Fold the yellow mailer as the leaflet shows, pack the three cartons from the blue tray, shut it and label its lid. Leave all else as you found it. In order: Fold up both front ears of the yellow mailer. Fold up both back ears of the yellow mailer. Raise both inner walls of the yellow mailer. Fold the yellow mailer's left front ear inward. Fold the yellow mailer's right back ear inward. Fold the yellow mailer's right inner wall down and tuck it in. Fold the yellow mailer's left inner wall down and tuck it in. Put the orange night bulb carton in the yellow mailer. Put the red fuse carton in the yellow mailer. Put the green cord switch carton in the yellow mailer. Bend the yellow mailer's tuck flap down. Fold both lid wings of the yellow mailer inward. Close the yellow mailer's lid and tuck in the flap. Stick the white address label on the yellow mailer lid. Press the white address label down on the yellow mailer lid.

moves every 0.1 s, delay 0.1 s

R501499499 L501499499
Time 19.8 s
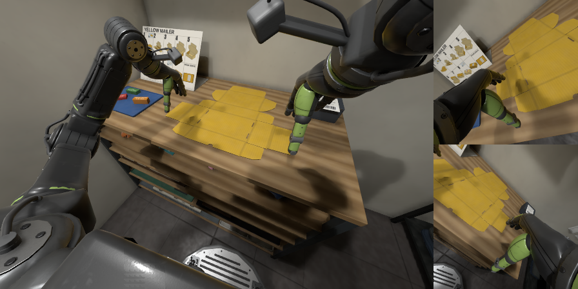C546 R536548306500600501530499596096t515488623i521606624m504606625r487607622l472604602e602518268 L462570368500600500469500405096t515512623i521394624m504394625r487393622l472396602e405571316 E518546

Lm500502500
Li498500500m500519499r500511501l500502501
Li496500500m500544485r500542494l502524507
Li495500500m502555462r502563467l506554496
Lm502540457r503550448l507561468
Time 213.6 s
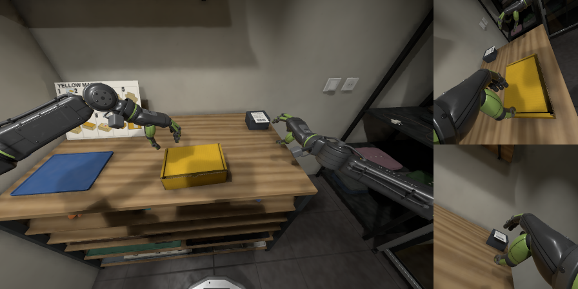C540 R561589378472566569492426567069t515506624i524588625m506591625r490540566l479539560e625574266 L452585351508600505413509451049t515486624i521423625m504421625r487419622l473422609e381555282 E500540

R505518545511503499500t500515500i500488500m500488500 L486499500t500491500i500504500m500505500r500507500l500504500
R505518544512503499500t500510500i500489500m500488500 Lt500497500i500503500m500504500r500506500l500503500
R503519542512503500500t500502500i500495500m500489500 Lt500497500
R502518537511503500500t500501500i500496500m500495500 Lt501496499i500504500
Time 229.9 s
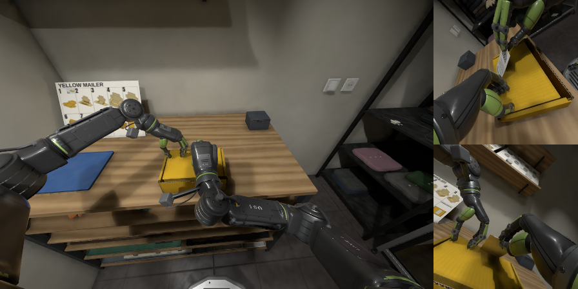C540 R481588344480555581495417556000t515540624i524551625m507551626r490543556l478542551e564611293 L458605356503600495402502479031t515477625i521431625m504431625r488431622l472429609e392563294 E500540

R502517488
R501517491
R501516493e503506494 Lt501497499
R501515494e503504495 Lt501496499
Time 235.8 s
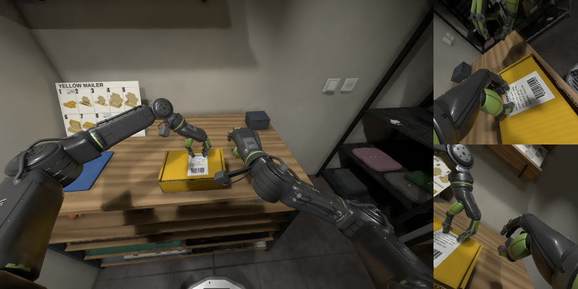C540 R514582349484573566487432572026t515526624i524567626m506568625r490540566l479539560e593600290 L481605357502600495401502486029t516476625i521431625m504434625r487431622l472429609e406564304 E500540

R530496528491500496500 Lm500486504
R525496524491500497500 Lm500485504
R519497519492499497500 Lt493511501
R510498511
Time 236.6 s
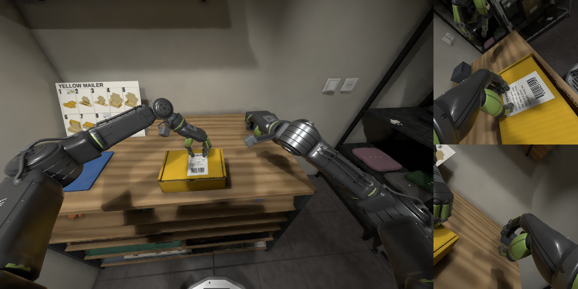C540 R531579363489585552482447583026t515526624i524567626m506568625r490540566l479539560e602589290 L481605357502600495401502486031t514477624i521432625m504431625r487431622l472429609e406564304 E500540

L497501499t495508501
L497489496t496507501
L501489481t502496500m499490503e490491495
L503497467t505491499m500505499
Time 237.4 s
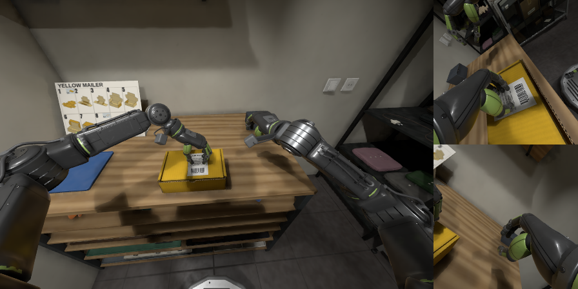C540 R531579362489585552482447583026t515526624i524567626m506568625r490540566l479539560e603589289 L481605347502600494401501485030t515476624i521432625m504429625r487431622l472429609e400563300 E500540

L497516500m500502501
L497514500
L497501500t500498500m500502501
L497488497
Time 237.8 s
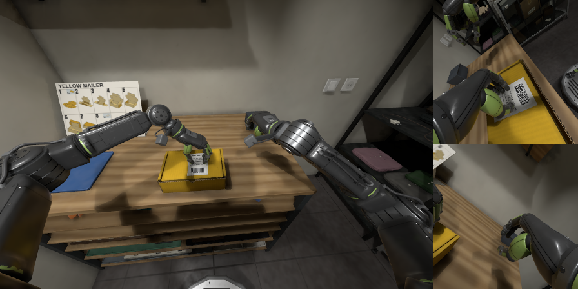C540 R531580362489585552482447583026t515526624i524567626m506568625r490540566l479539560e602589289 L481605348502600494401501485030t515476624i521432625m504430624r487431622l472429609e400564300 E500540

R499499500 L499488481m499502501
L502496466500500500500e484495489
L502507473m500499500
L501514490
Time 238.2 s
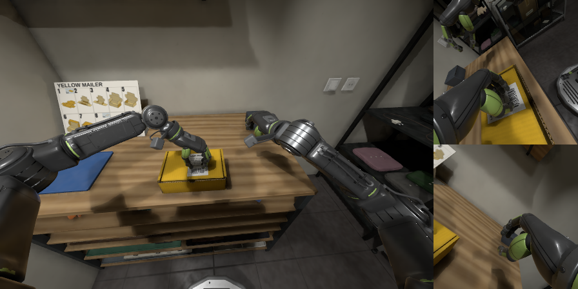C540 R531579362489585552482447583026t515526624i524567626m506568625r490540566l479539560e603589289 L482604338501600493401500485028t515475624i521432625m504432626r487431622l472429609e396562296 E500540

L500517500
L499516501
L498516501
L498513500t500499501
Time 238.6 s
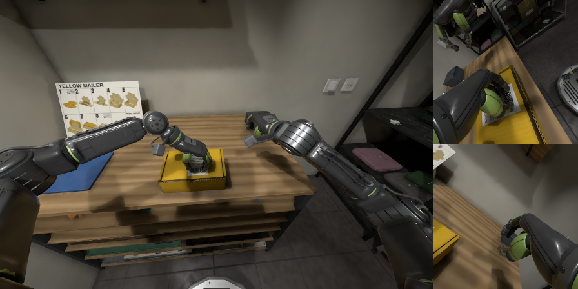C540 R531580363489585552482447583026t515526624i524567626m506568625r490540566l479539560e602589290 L482606338502600494401501485028t515475624i521432625m504434624r487431622l472429609e396563297 E500540

L498499500m499497502
L497483500m499496502
L492471500m500497502
L487469497m501500500
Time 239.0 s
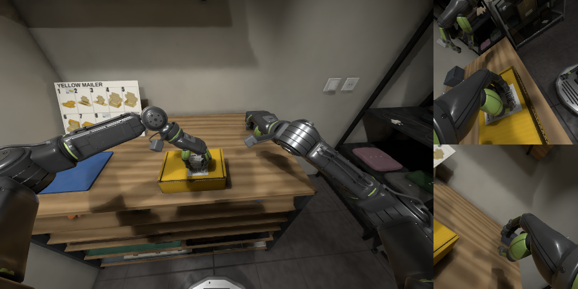C540 R531580362489585552482447583026t515526624i524567626m506568625r490540566l479539560e602589288 L481601338501600493401500485028t515474625i521432625m503430626r487431622l472429609e396562296 E500540

L491481496e495490497
L497493498m500502499
hold
hold
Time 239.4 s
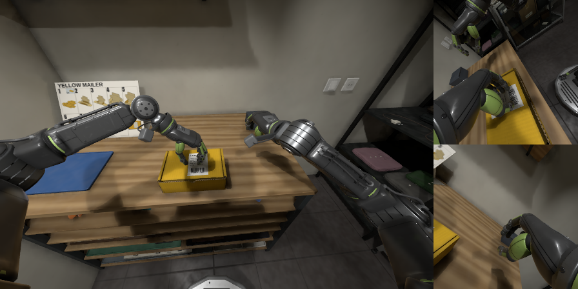C540 R531580362489585552482447583026t515526624i524567626m506568625r490540566l479539560e603589289 L478595337501600493401500485028t515474625i521432625m504431625r487431622l472429609e394558295 E500540

R509495497500499500500t500494500i500506500m500505500e510493495 L487484499501497499500t500506500i500494500m500495500r500494500l500495500
R519491495500498500500t500482500i500518500m500517500 L472469497502494498500t500518500i500482500m500483500r500484500l500483500
R523488494500498500500t500471500i500529500m500528500 L463467496503492498500t500529500i500472500m500473500r500473500l499477498
R523489494500498500500t500473500i500527500m500527500 L459473497503492498500t500527500i500477501m500477501r501478500l500480495
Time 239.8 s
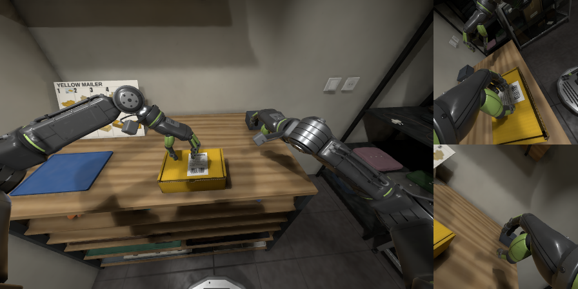C540 R538576361488585552480447582060t515510625i524585626m506585626r490540566l479539560e609585284 L468585337504600496403503478062t515491625i521414626m504415626r487415623l472412609e386555288 E500540

R522490496500498500500 L454480500502493497500i500488500m500484500r500484499l501489496e476495471
R521491497500497500500 L451486502502493497500i500494499l501493497
R518492497500497500500 L452489502502492498500
R514493497500498500500 L454491501502492498500
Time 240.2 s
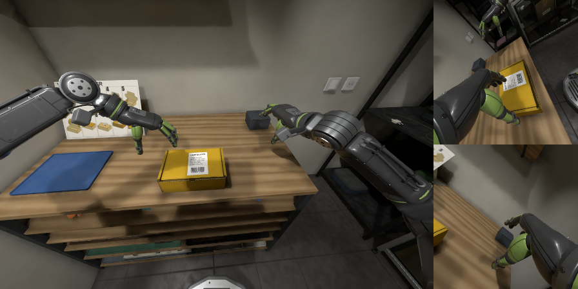C540 R546572360486585551477447582093t515493624i524601626m506601626r490540566l479539560e615582279 L449578338508600500406508468093t515508624i521400626m504400626r487399622l472400605e378553278 E500540

R508496498 L458493501502493498500
L462494501502493498500
R500499499 L468494501502493498500
L475495500502493498500
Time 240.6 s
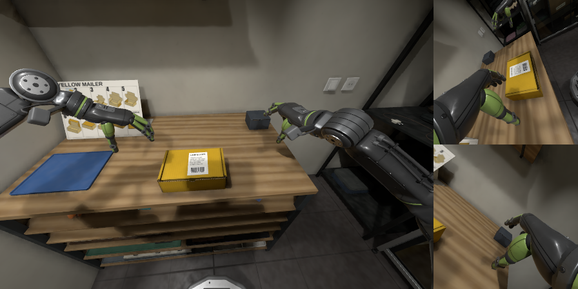C540 R549571359486585551476447581094t515493624i524601626m506601626r490540566l479539560e618580276 L430575339512599505411513457094t515508624i521399625m504399626r487399622l472399604e371555265 E500540

L486497500
L496498499501498500500
L501499499
hold
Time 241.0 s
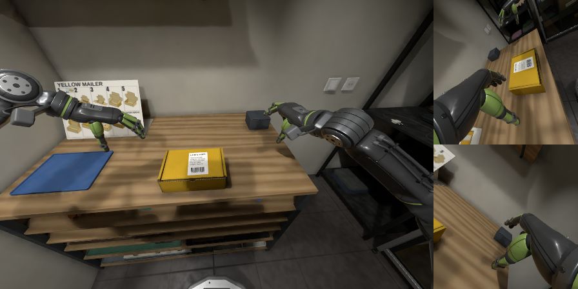C540 R549571359486585551476447581094t515493624i524601626m506601626r490540566l479539560e617580276 L426574339513599507413514453094t515508624i521399625m504399626r487399622l472399604e370555262 E500540

hold
L501499499
hold
L502499499
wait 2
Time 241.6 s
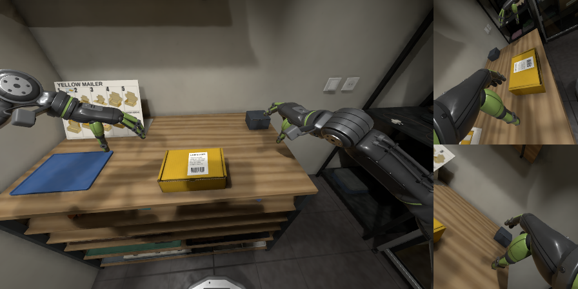C540 R549571359486585551476447581094t515493624i524601626m506601626r490540566l479539560e617580276 L427574339513599507413514453094t515508624i521399625m504399626r487399622l472399604e370555262 E500540

hold
hold
hold
hold
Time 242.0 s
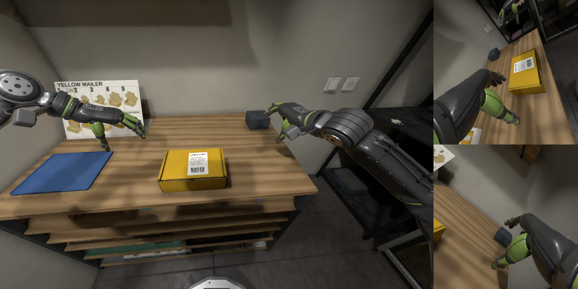C540 R549571359486585551476447581094t515493624i524601626m506601626r490540566l479539560e617580276 L427574339513599507413514453094t515508624i521399625m504399626r487399622l472399604e370555262 E500540

hold
hold
hold
hold
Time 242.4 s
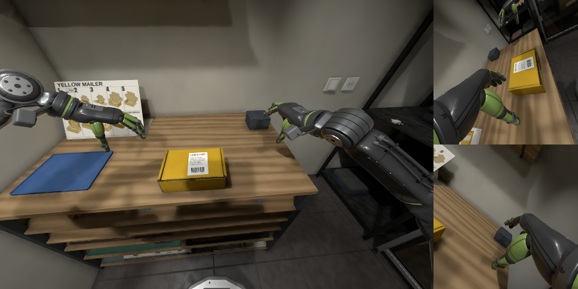C540 R549571359486585551476447581094t515493624i524601626m506601626r490540566l479539560e617580276 L427574339513599507413514453094t515508624i521399625m504399626r487399622l472399604e370555262 E500540

done
